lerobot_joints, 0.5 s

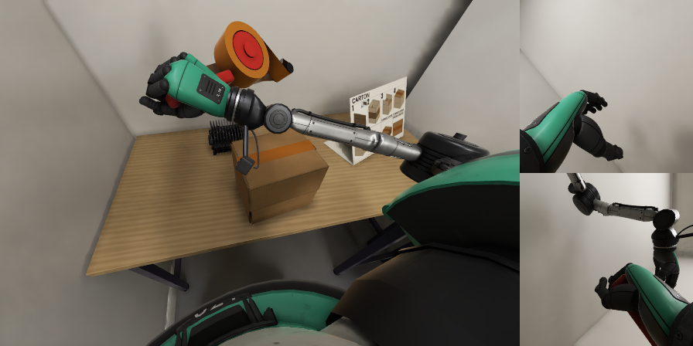R joints 50 55 -55 128 102 4 -60, 444 23 1252, 69 67 -29, -15 52 84, 0, tips 38 65 102, 20 35 73, 5 33 73, -9 33 69, -23 38 54. L joints 126 28 -91 105 39 -71 74, 546 -23 1437, 76 -4 -64, -63 20 -75, 84, tips 15 3 124, 21 -96 125, 4 -97 125, -13 -97 122, -28 -98 106. Torso joints 356. Base. Camera 86 -30 1409, 59 -26 -76, -39 -92 1
{"right_j1.pos": 49.8, "right_j2.pos": 55.1, "right_j3.pos": -55.3, "right_j4.pos": 128.2, "right_j5.pos": 101.5, "right_j6.pos": 4.3, "right_j7.pos": -59.6, "right_grip.pos": 0, "right_thumb_x.pos": 37.9, "right_thumb_y.pos": 64.8, "right_thumb_z.pos": 102.0, "right_index_x.pos": 19.7, "right_index_y.pos": 34.7, "right_index_z.pos": 72.9, "right_middle_x.pos": 5.2, "right_middle_y.pos": 33.0, "right_middle_z.pos": 72.7, "right_ring_x.pos": -9.4, "right_ring_y.pos": 33.1, "right_ring_z.pos": 69.1, "right_little_x.pos": -23.0, "right_little_y.pos": 37.7, "right_little_z.pos": 54.0, "left_j1.pos": 125.8, "left_j2.pos": 27.9, "left_j3.pos": -90.8, "left_j4.pos": 104.7, "left_j5.pos": 39.2, "left_j6.pos": -70.7, "left_j7.pos": 74.3, "left_grip.pos": 88, "left_thumb_x.pos": 14.6, "left_thumb_y.pos": 2.9, "left_thumb_z.pos": 124.5, "left_index_x.pos": 21.3, "left_index_y.pos": -96.4, "left_index_z.pos": 125.2, "left_middle_x.pos": 4.1, "left_middle_y.pos": -96.6, "left_middle_z.pos": 125.0, "left_ring_x.pos": -12.5, "left_ring_y.pos": -97.4, "left_ring_z.pos": 121.6, "left_little_x.pos": -27.6, "left_little_y.pos": -97.7, "left_little_z.pos": 105.8, "t1.pos": 356.0, "forward.pos": 0.0, "left.pos": 0.0, "turn_left.pos": 0.0}

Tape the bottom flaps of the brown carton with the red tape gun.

{"right_j1.pos": 21.2, "right_j2.pos": 48.2, "right_j3.pos": -21.0, "right_j4.pos": 128.3, "right_j5.pos": 116.3, "right_j6.pos": -24.7, "right_j7.pos": -80.6, "right_grip.pos": 0, "right_thumb_x.pos": 33.8, "right_thumb_y.pos": 73.8, "right_thumb_z.pos": 96.7, "right_index_x.pos": 21.4, "right_index_y.pos": 42.7, "right_index_z.pos": 53.9, "right_middle_x.pos": 4.6, "right_middle_y.pos": 42.0, "right_middle_z.pos": 54.7, "right_ring_x.pos": -10.3, "right_ring_y.pos": 41.3, "right_ring_z.pos": 47.2, "right_little_x.pos": -21.8, "right_little_y.pos": 37.9, "right_little_z.pos": 53.7, "left_j1.pos": 125.9, "left_j2.pos": 27.9, "left_j3.pos": -90.7, "left_j4.pos": 104.7, "left_j5.pos": 39.3, "left_j6.pos": -70.8, "left_j7.pos": 74.2, "left_grip.pos": 88, "left_thumb_x.pos": 14.7, "left_thumb_y.pos": 2.9, "left_thumb_z.pos": 124.5, "left_index_x.pos": 21.2, "left_index_y.pos": -96.6, "left_index_z.pos": 125.1, "left_middle_x.pos": 4.1, "left_middle_y.pos": -96.6, "left_middle_z.pos": 125.1, "left_ring_x.pos": -12.5, "left_ring_y.pos": -97.6, "left_ring_z.pos": 121.6, "left_little_x.pos": -27.6, "left_little_y.pos": -98.0, "left_little_z.pos": 105.4, "t1.pos": 355.6, "forward.pos": -0.1, "left.pos": -0.1, "turn_left.pos": 0.0}
